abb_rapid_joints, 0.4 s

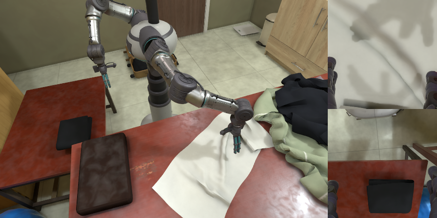R joints 129 -11 48 99 -45 -46 -15, 273 40 861, 0 0 -100, 0 100 0, 83, tips 0 -50 96, 8 49 97, -8 49 97. L joints 130 89 -110 68 89 -77 -61, -158 547 796, 15 7 -99, 12 -99 -6, 83, tips 0 50 96, 8 -50 97, -8 -50 97. Torso joints 259. Camera 167 888 1472, -14 -66 -74, -95 29 -8
T_ROB_R: MoveAbsJ [129.0,-10.6,48.2,99.5,-44.6,-45.8,-14.8], vmax, fine, tool0;
T_ROB_R: g_MoveTo 83.2;
T_ROB_R: Set_thumb [0.0,-49.8,96.1];
T_ROB_R: Set_index [7.6,49.0,96.9];
T_ROB_R: Set_middle [-7.6,49.0,96.9];
T_ROB_L: MoveAbsJ [130.3,89.4,-109.6,67.5,89.0,-77.4,-61.2], vmax, fine, tool0;
T_ROB_L: g_MoveTo 83.2;
T_ROB_L: Set_thumb [0.0,50.0,96.5];
T_ROB_L: Set_index [7.6,-49.7,97.0];
T_ROB_L: Set_middle [-7.6,-49.7,96.9];
Set_torso [259.0];

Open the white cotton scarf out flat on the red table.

T_ROB_R: MoveAbsJ [128.9,-10.7,48.1,99.5,-44.7,-45.5,-14.8], vmax, fine, tool0;
T_ROB_L: MoveAbsJ [140.2,79.4,-102.1,66.6,81.6,-66.5,-40.4], vmax, fine, tool0;
T_ROB_L: g_MoveTo 83.0;
T_ROB_L: Set_index [7.6,-49.6,97.1];
T_ROB_L: Set_middle [-7.6,-48.9,96.9];
Set_torso [260.2];
